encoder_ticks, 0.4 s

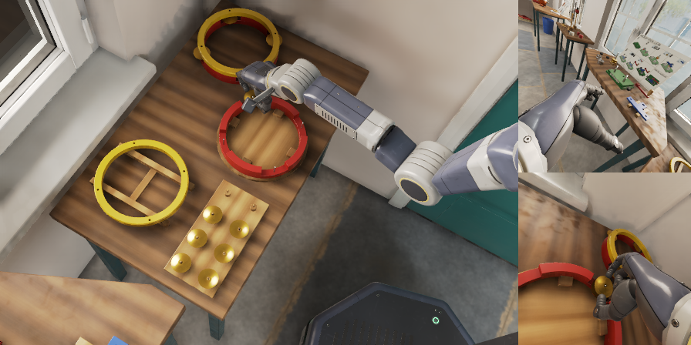R joints 35 27 -10 57 -6 -47 17, 546 -477 35, 1 -1 -100, 78 -63 2, 22, tips 16 21 107, 17 71 107, 6 45 64, -10 42 57, -22 41 52. L joints 8 -38 -3 142 -14 -37 81, 385 233 313, 78 -38 -50, -46 -89 -5, 96, tips 15 12 123, 21 -106 124, 4 -106 125, -13 -107 122, -28 -104 102. Torso joints 510. Base. Camera 425 204 1122, 5 -42 -91, -96 -26 7
2449,2356,1932,2695,1983,1519,2237,22,16,21,107,17,71,107,6,45,64,-10,42,57,-22,41,52,2143,1610,2017,3668,1889,1632,2971,96,15,12,123,21,-106,124,4,-106,125,-13,-107,122,-28,-104,102,510,0,0,2048

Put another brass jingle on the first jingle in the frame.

2447,2357,1933,2670,1979,1541,2242,7,16,24,106,18,67,106,6,45,64,-11,42,57,-21,41,52,2143,1610,2017,3668,1889,1632,2971,96,15,12,123,21,-106,124,4,-106,125,-13,-107,122,-28,-104,102,510,0,0,2048
